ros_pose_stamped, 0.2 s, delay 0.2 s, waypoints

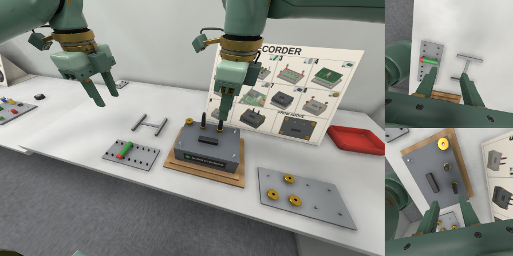R 508 12 993, 0 -1 -100, 99 -15 0, 38. L 479 342 992, 0 0 -100, 100 0 0, 45. Base. Camera 235 22 1186, 68 19 -70, 27 -96 0
right_pose: {position: {x: 0.5080, y: 0.0120, z: 0.9926}, orientation: {x: 0.757, y: 0.654, z: -0.003, w: 0.001}}
right_gripper: {position: 0.0382}
left_pose: {position: {x: 0.4790, y: 0.3418, z: 0.9923}, orientation: {x: -0.708, y: -0.706, z: 0.000, w: 0.001}}
left_gripper: {position: 0.0447}
base: {forward: 0.0000, left: 0.0000, turn_left: 0.000}

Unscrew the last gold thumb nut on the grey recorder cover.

right_pose: {position: {x: 0.5260, y: 0.0761, z: 0.9920}, orientation: {x: 0.814, y: 0.582, z: 0.000, w: -0.001}}
left_pose: {position: {x: 0.4792, y: 0.3414, z: 0.9917}, orientation: {x: -0.705, y: -0.709, z: -0.001, w: 0.002}}
base: {forward: 0.0002, left: -0.0002, turn_left: 0.000}
